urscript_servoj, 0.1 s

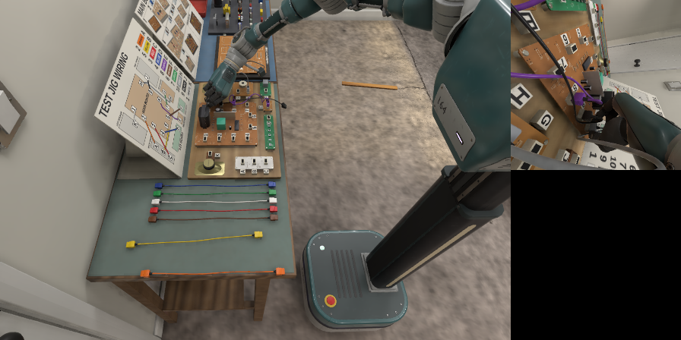R joints 65 58 -116 48 15 50 5, 583 -424 821, 67 2 -74, 6 100 8, 3, tips 12 34 124, 16 59 125, 6 45 63, -10 43 56, -22 42 51. Torso joints 775. Base. Camera 455 369 1550, -3 -57 -82, -100 3 1
servoj([1.1265, 1.0130, -2.0169, 0.8420, 0.2575, 0.8709, 0.0926])
rq_move(247)
set_thumb([0.012, 0.034, 0.124])
set_index([0.016, 0.059, 0.125])
set_middle([0.006, 0.045, 0.063])
set_ring([-0.010, 0.043, 0.056])
set_little([-0.022, 0.042, 0.051])
set_torso([0.775])
set_base([0.000, 0.000, 0.0000])

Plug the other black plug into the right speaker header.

servoj([1.1405, 1.0160, -2.0312, 0.8522, 0.2357, 0.8692, 0.1010])
rq_move(255)
set_thumb([0.017, 0.055, 0.116])
set_index([0.020, 0.038, 0.116])
set_middle([0.006, 0.044, 0.063])
set_ring([-0.010, 0.044, 0.056])
set_little([-0.021, 0.041, 0.052])
set_base([0.000, 0.000, -0.0001])
